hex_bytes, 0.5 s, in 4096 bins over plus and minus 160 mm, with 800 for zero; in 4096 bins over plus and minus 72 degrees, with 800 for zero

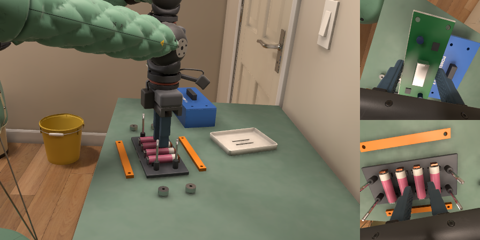R -18 360 776, 0 100 0, 36 0 -93, 28. L -32 283 1076, 0 100 0, 96 1 29, 57. Camera 416, 3 38 93, 100 -7 0

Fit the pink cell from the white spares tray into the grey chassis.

8CE7F17497FC7F95BEBF37FE80480380080080080D
